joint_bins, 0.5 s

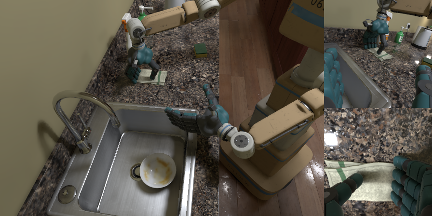R joints 44 36 38 -150 87 -150, 606 -529 901, 1 -1 -100, 69 -72 1, 61, tips 0 -46 180, 43 41 183, 14 41 183, -14 41 183, -43 41 183. L joints 49 -4 24 92 -74 -7, 595 -168 989, 0 -99 -11, -97 -2 23, 156, tips 0 97 180, 43 -93 183, 14 -93 183, -14 -93 183, -43 -93 183. Torso joints 640. Camera 974 258 1650, -32 -56 -77, -81 58 -8

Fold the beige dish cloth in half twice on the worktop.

130 127 121 127 124 126 101 128 128 128 128 128 128 128 128 128 128 128 128 128 128 128 129 128 126 128 128 127 255 128 128 128 128 128 128 128 128 128 128 128 128 128 128 128 128
